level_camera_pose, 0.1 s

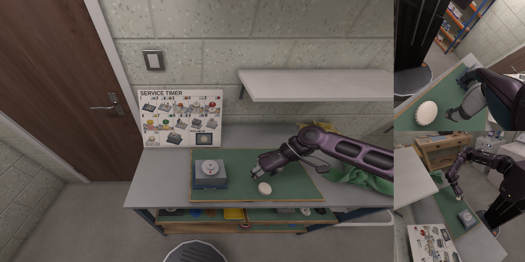R 245 458 231, -1 100 0, -98 -1 -17, 56, tips 13 5 104, 19 74 105, 6 73 105, -9 34 55, -18 33 50. Base. Camera 570, 0 70 72, 100 0 0
R561614308499600500402499483056t500500500i500500500m500500500r500500500l500500500 B500500500

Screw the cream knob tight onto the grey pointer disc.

R567625306500600500401500488057m500499500l501500499
